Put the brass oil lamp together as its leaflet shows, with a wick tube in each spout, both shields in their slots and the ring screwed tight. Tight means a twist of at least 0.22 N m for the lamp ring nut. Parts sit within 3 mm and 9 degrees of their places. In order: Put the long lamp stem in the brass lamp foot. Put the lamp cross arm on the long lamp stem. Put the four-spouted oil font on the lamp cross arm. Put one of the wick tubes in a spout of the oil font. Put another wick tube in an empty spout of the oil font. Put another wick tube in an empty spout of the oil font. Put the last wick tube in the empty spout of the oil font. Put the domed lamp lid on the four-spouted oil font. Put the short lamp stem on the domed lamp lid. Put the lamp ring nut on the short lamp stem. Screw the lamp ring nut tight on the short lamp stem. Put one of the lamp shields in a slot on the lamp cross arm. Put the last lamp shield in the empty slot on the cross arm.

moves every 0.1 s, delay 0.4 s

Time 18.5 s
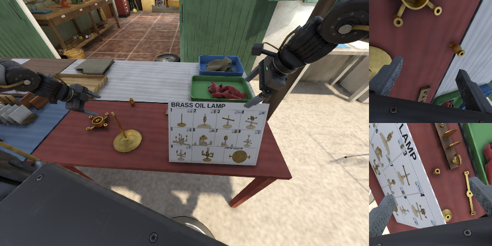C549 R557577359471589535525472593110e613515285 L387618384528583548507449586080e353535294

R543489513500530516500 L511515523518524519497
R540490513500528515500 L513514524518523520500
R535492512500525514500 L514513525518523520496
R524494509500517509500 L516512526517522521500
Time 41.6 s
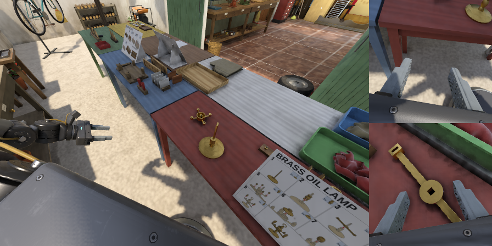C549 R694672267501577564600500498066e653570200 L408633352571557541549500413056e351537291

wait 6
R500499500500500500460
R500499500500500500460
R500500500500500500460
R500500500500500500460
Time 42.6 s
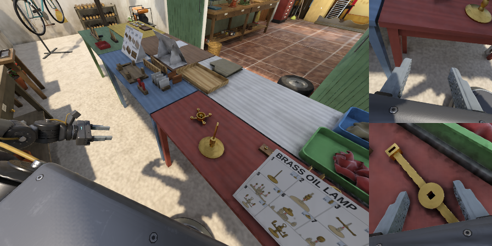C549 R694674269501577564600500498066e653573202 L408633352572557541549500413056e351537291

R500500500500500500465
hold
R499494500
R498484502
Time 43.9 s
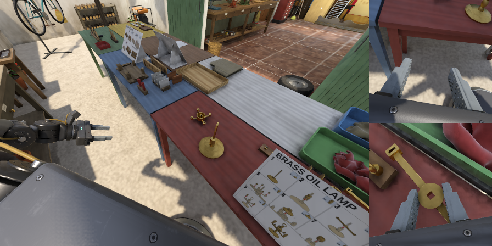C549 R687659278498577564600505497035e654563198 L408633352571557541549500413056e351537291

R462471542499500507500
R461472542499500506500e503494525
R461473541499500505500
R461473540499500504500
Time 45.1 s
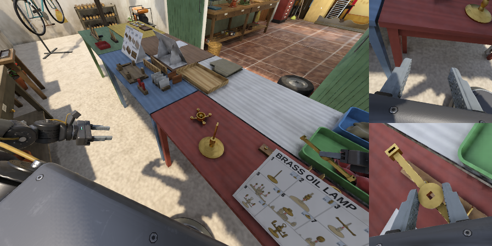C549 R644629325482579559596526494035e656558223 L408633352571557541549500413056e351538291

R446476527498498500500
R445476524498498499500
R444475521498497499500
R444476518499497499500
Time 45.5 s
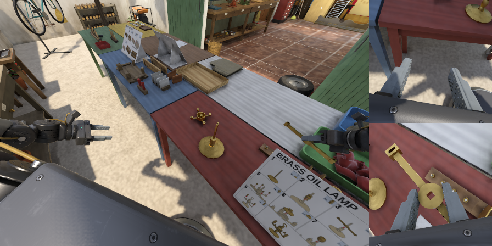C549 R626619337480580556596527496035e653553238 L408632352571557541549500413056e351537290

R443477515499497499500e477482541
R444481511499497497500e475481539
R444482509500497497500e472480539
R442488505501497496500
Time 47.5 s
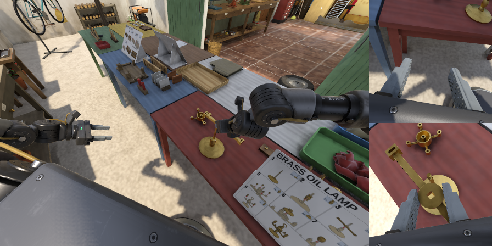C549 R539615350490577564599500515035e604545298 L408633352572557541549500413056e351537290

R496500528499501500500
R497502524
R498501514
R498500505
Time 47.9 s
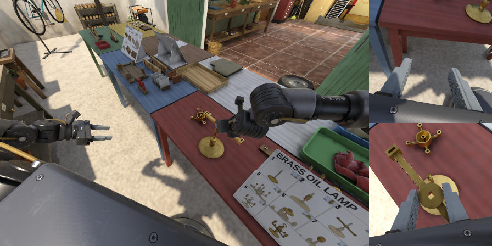C549 R539615351490577564599500515035e604545299 L408633352572557541549500413056e351537291

hold
hold
hold
hold
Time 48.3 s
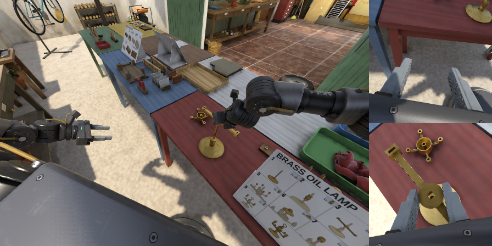C549 R538616360491578563599500515035e601547300 L408633352571557540549500413056e351537290

hold
R501501499
R502504498
R502506498
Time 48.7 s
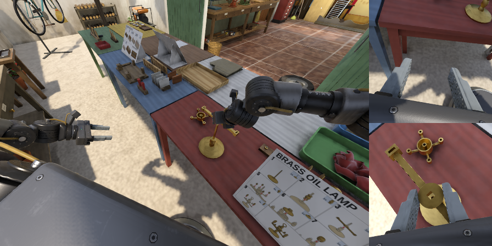C549 R537616361491577563599500515035e601547300 L408633352572557541549500413056e351537291

R501505498
R500504499
R500505499
R500507499
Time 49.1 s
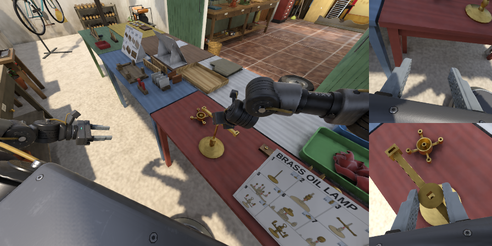C549 R538617361491577563599500515035e601548300 L408633352572557541549500413056e351537291

R500499500500500500500
hold
R500499500
hold
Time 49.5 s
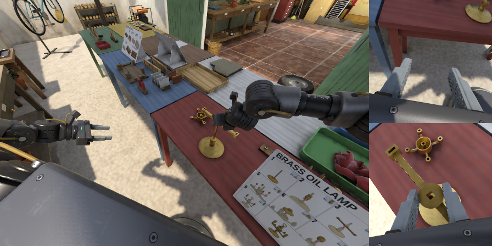C549 R538618361491577563599500514035e602549300 L408633352572557541549500413056e351537291

hold
hold
hold
R499499499
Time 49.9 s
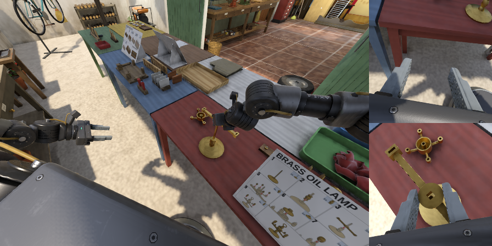C549 R538618360491577563599500514035e602549300 L408633352572557540549500413056e351537290

R497500499499499500500
R496500499
hold
hold
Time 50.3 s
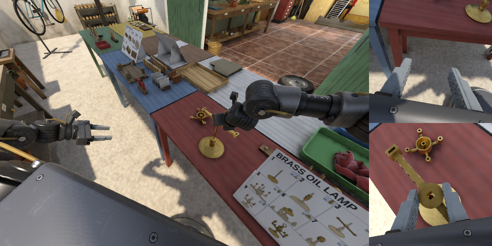C549 R538618360491577563599500514035e602549300 L408633352572557541549500413056e351537291

R500499499
R500500499
R500502499
R500504499
R500504499
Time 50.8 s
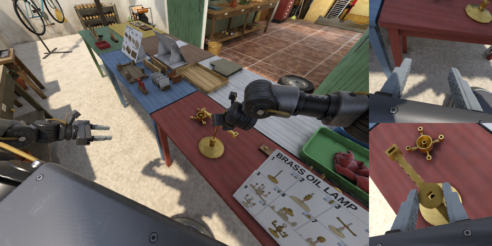C549 R537619360490578562599500515035e601549300 L408633352571557541549500413056e351537290

R500504499
R500504499
R499504499
R499504499
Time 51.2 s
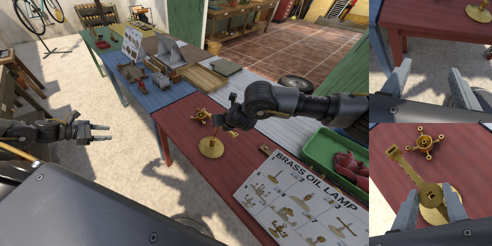C549 R537620360490577562599500515035e601550300 L408633352572557541549500413056e351537290

R499504499
R500505499500500501500
R500504499
R500504498
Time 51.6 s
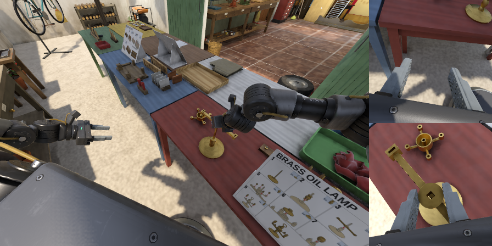C549 R537622360490578562599500515035e601551300 L408633352572557541549500413056e351537290

R499504498
R499504499
R499503499
hold
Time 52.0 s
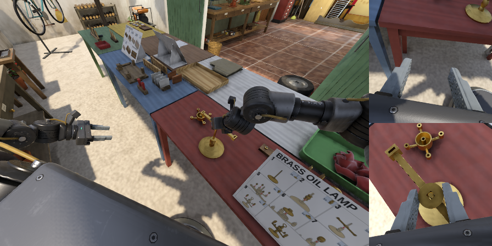C549 R537624360490577563599501515035e601553300 L408633352572557541549500413056e351537290

hold
hold
R499510498
R499522498
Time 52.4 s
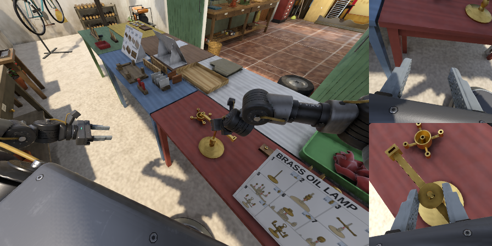C549 R537626360490577563599500515035e601555300 L408633352571557540549500413056e351537290

R499534498
R499538498
R499537497
R499533497
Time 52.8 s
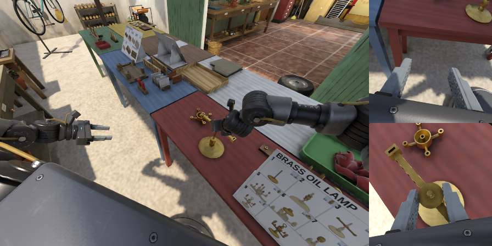C549 R537628360490577563599500515035e601556300 L408633352572557541549500413056e351537291

R499526498
R499521498
R499514498
R499510498
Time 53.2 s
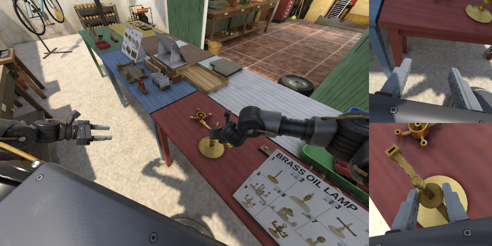C549 R537643360490577563599500515035e601566299 L408633352571557540549500413056e351537290

R499505498
R499503499500499500524
hold
hold
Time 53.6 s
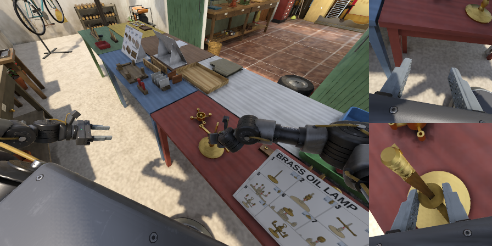C549 R537650360490577563599500515035e601572298 L408633352571557540549500413056e351537290

R500500499
hold
hold
hold
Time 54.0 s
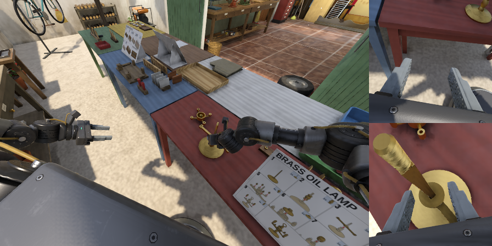C549 R537652360490577563599500516058e601573298 L408633352572557541549500413056e351537291

R501491492e503491501 L513503506500499501504
R502482484 L527507514499498502508
R507472479 L543510522498497502500
R514468480 L549510526498495503503
R524462482 L556512528498494504500
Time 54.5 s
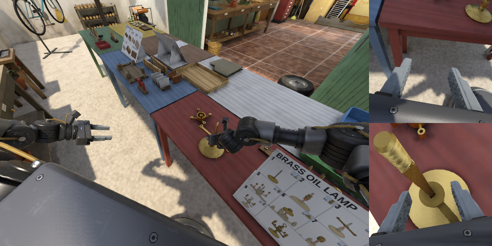C549 R537651360490577563599500516059e601573298 L408633352571557541549500413056e351537291

R533458484 L558513528497493505504
R540455484 L559514529496493506500
R543454485e538460476 L558514529496492506504
R544455484 L558515528496491507500
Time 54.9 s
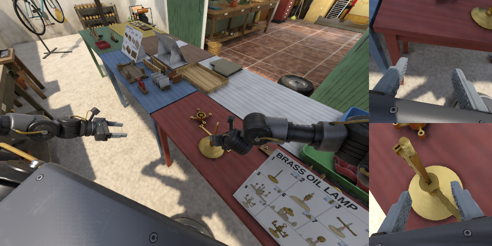C549 R541641352490577563599500516059e606567297 L424637361568560543554500416067e352547294

R543456485 L557515526495491507504
R540458486 L558514527495490507500e552545545
R536464487 L559514528494490506504
R523478492 L559515529494490506500
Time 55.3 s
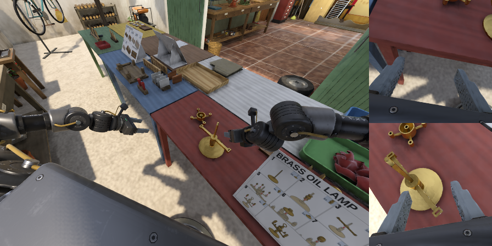C549 R555623346490577563599500516059e619554290 L447642372559567546562500421075e358568304

R510491496 L560517529494491506504
L559517529494491506500
L558516529494491505503
L558515529495491505500
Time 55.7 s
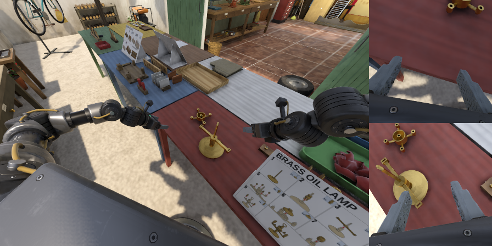C549 R570609341490577563599500516059e632542278 L469648383547574547571499430083e376587321

L559514527495492505500
L559513527495493504500
L557512528496493503500
L553512526497494502500
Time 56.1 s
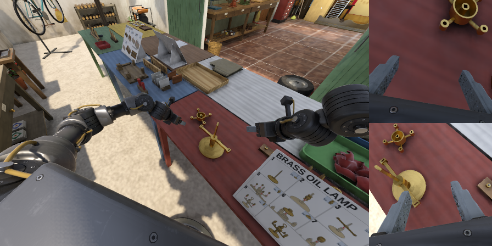C549 R571608340490577563599500516059e634540275 L492655394536581546579499439090e404596335

L546511523498496502500
L528507514499498501500
L512502506
hold
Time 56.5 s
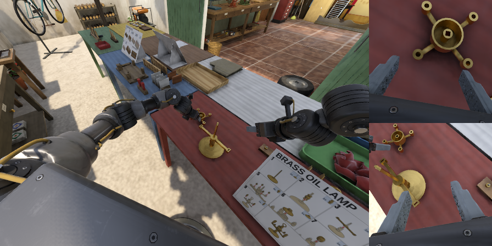C549 R571608340490577563599500516059e633540275 L511659404529585544584500445090e436596344

L498500501
hold
hold
L503509508
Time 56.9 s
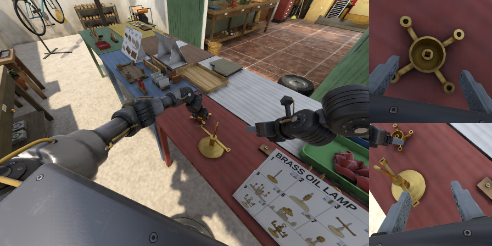C549 R571608340490577563599500516059e633540275 L524662410526587543586500448090e455592344

L504516514
L504519515
L504516513
L504514509
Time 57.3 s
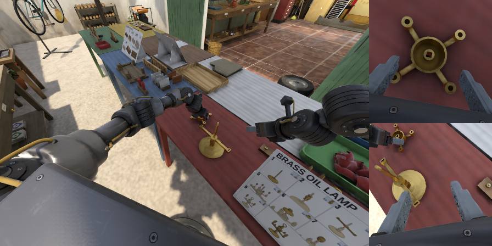C549 R571608340490577563599500516059e634540275 L524662410526586543586500448090e455592344

L503511506
L502507503
hold
hold
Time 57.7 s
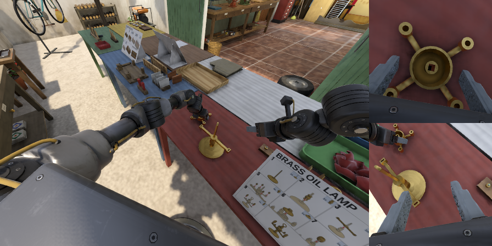C549 R571608340490577563599500516059e633540275 L525668416526587543586500448090e465591342

hold
L500500500500500500460
L500500499500500500460
L500499499500500500460
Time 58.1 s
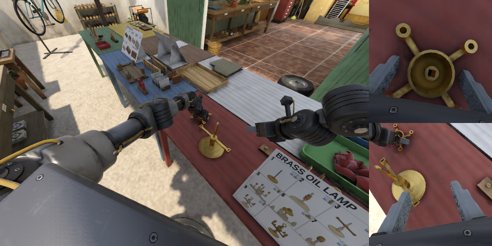C549 R571608340490577563599500516059e633540275 L526671417526586543586500448090e473589340

L500500499500500500460
L499500500500500500460
L500500500500500500490
L500494500500500500490
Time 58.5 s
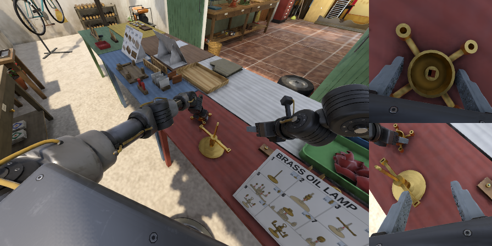C549 R571608340490577563599500516059e633540275 L527671417526586543586500448070e474589340

L500484499500501500490
L500471496
L499462488500502500500
L498454478500503499500
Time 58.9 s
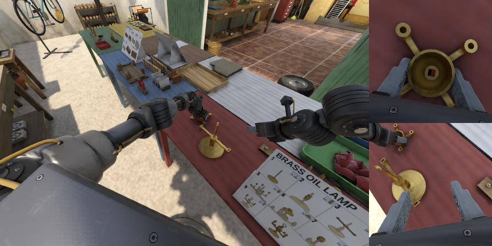C549 R571608340490577563599500516059e633540275 L526671417526586543586500448060e473589340

L497449472500504499500
L498447468500505499500
L498449464500506500500
L499451461500507500500
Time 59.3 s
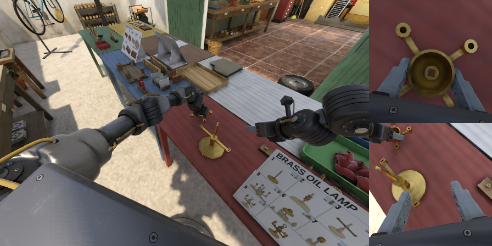C549 R571608340490577563599500516059e633540275 L526662414526587542585500447060e463589343

L499451460500507500500
L499451461500507500500e488474510
L498451462500507500500e488460513
L497451461500507500500e487450514
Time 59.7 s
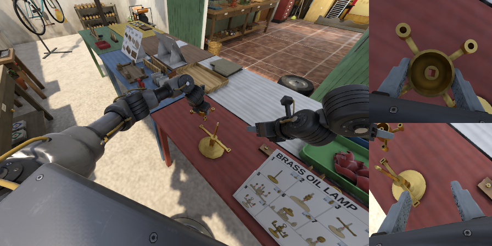C549 R571608340490577563599500516059e633540275 L525643401529587540581500441060e449586347

L498451460500507500500e490446512
L499450459500507500500e492441510
L500450459500507500500e496436506
L509458465499506500500e505440502
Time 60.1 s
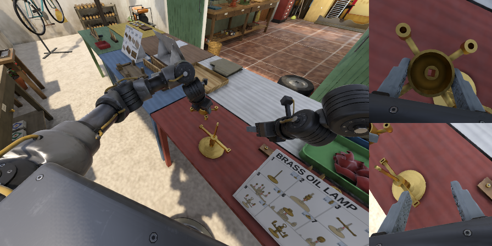C549 R571608340490577563599500516059e633540275 L525625386533586538575500434060e444578350

L523468475499506500500e519448498
L536487491499505500500e528462496
L541506507500505500500e530477495
L536520517500504500500e526497497
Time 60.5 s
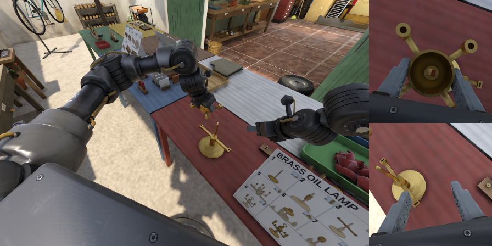C549 R571607340490577563599500516059e633540275 L524607371536586535569500428060e441556354

L526527516501503499500e520510498
L515523511501502499500
hold
R499497499 L502499501
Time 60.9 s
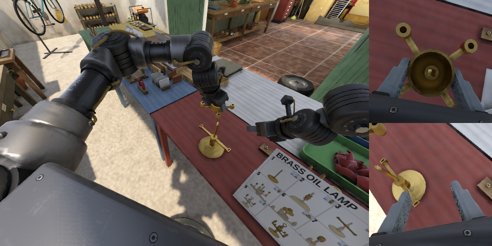C549 R571607340490577563599500516059e633540275 L537605370538587531564500423060e449541354

hold
hold
hold
hold
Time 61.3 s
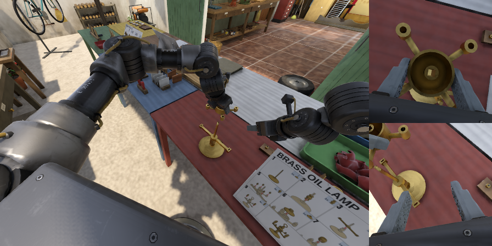C549 R571607340490577563599500516059e633539274 L543612373539587531562500421060e456544352

L496498489
L493498478
L491498471500500499500
L491498472
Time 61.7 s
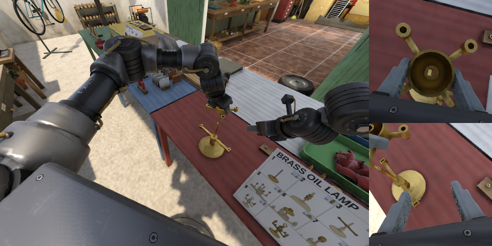C549 R571607340490577563599500516059e633539275 L543612373539587531562500422060e456544353

L492501476500500500500
L494502481
L497502489
hold
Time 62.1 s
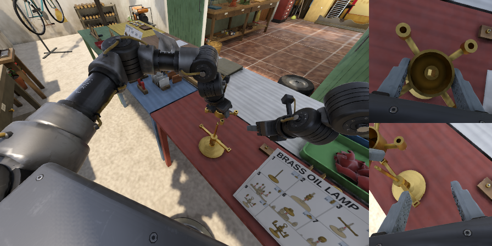C549 R571607340490577563599500516059e633539275 L541612366539586531562500422060e454544353

hold
hold
L499499498501499500500
L499500497
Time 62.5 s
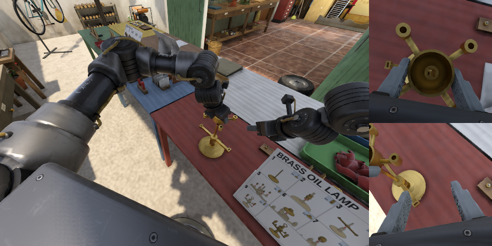C549 R571607340490577563599500516059e633539275 L539613360539587531562500422060e454544353

L499501497
L499502498
L499504499
L499504499
L499504499
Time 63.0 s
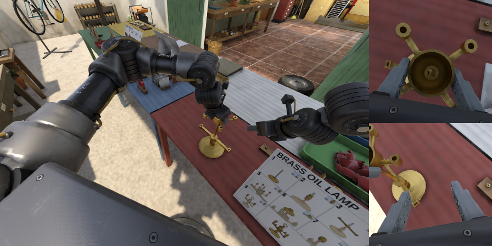C549 R571607340490577563599500516059e633539275 L539613360539586532563501422060e454545353

L499506499
L500498500500500500500
L499498499
hold
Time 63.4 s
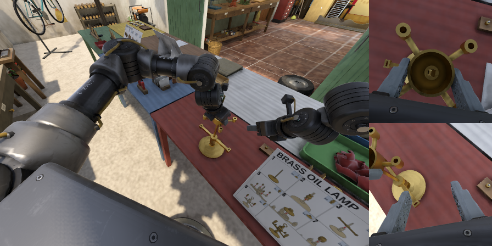C549 R571607340490577563599500516059e633539275 L539615359539586532563501422060e454546353

hold
hold
hold
hold
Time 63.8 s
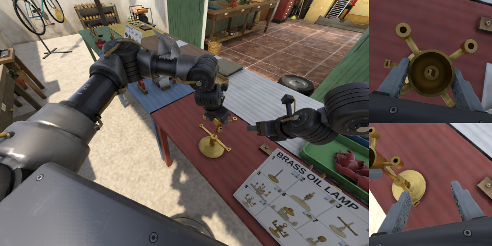C549 R571607340490577563599500516059e633539275 L539615359539586533563501422060e454546353

L500499500
L501499501500501500500
L501500501
L502500501
